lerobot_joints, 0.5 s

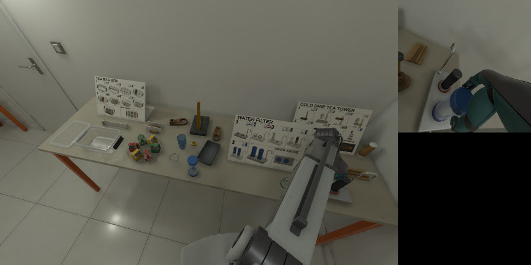R joints 43 84 105 -37 -86 94, 412 -483 177, 0 1 -100, -69 -73 -1, 65, tips 15 7 122, 24 87 123, 7 88 123, -8 31 78, -18 32 70. Torso joints 715. Base. Head -2 48. Camera 32 167 914, 67 -2 -74, -4 -100 0
{"j1.pos": 42.5, "j2.pos": 84.4, "j3.pos": 104.6, "j4.pos": -36.7, "j5.pos": -86.4, "j6.pos": 93.7, "grip.pos": 70, "thumb_x.pos": 15.3, "thumb_y.pos": 6.9, "thumb_z.pos": 122.3, "index_x.pos": 23.6, "index_y.pos": 87.2, "index_z.pos": 123.0, "middle_x.pos": 6.6, "middle_y.pos": 87.6, "middle_z.pos": 123.1, "ring_x.pos": -8.3, "ring_y.pos": 31.3, "ring_z.pos": 78.1, "little_x.pos": -18.3, "little_y.pos": 32.2, "little_z.pos": 70.2, "t1.pos": 715.2, "forward.pos": 0.0, "left.pos": 0.0, "turn_left.pos": 0.0, "pan.pos": -2.0, "tilt.pos": 47.9}

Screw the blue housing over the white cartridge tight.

{"j1.pos": 50.8, "j2.pos": 83.4, "j3.pos": 15.7, "j4.pos": -15.1, "j5.pos": -49.1, "j6.pos": 25.6, "grip.pos": 70, "thumb_x.pos": 15.5, "thumb_y.pos": 6.7, "thumb_z.pos": 122.3, "index_x.pos": 23.3, "index_y.pos": 87.7, "index_z.pos": 123.2, "middle_x.pos": 6.6, "middle_y.pos": 87.8, "middle_z.pos": 123.1, "ring_x.pos": -8.3, "ring_y.pos": 31.2, "ring_z.pos": 77.9, "little_x.pos": -18.1, "little_y.pos": 32.3, "little_z.pos": 70.5, "t1.pos": 715.2, "forward.pos": -0.1, "left.pos": -0.1, "turn_left.pos": 0.0, "pan.pos": -2.0, "tilt.pos": 47.9}
